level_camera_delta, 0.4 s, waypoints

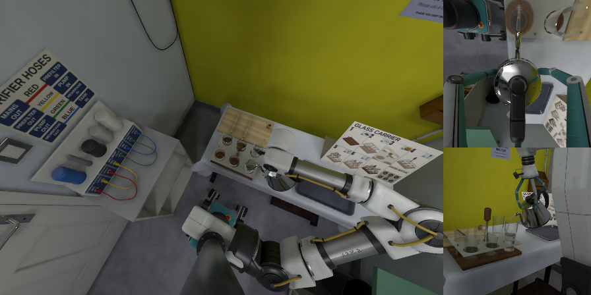R 271 766 169, 25 96 -13, 78 -12 61, 146, tips 0 -56 199, 50 29 200, -106 64 182. Base. Camera 995, -1 93 36, 100 1 0

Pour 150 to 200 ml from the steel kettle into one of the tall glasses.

R499495500499500498485t500547491i441466483m560462518 B500500500
